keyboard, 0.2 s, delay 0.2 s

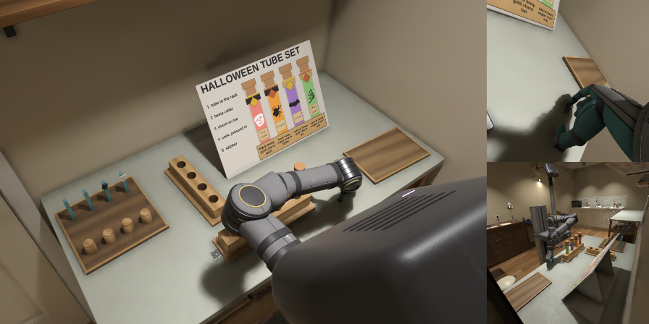R 302 947 735, -3 100 -4, 63 5 78, 28, tips 14 15 92, 13 73 100, 5 37 58. Base. Camera 960, 0 74 67, 100 0 0

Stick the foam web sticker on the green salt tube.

> d1 w1 z24 thumb 2 0 0 index 0 2 0
